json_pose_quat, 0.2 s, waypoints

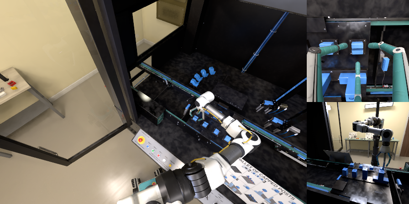R 447 -592 218, 0 0 -100, 100 1 0, 67, tips 0 -40 200, 35 20 199, -34 20 199. Base. Camera 42 -37 1277, 54 -18 -82, -33 -94 -1
{"arm": {"position": [0.447, -0.592, 0.218], "rotation": [0.001, 0.702, 0.712, 0.002], "gripper": 0.067, "thumb": [0.000, -0.040, 0.200], "index": [0.035, 0.020, 0.199], "middle": [-0.034, 0.020, 0.199]}, "base": [0.000, 0.000, 0.000]}

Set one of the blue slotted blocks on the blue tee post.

{"arm": {"position": [0.447, -0.594, 0.198], "rotation": [0.000, 0.696, 0.718, 0.002], "gripper": 0.048, "thumb": [0.000, -0.028, 0.200], "index": [0.025, 0.014, 0.199], "middle": [-0.024, 0.014, 0.199]}}
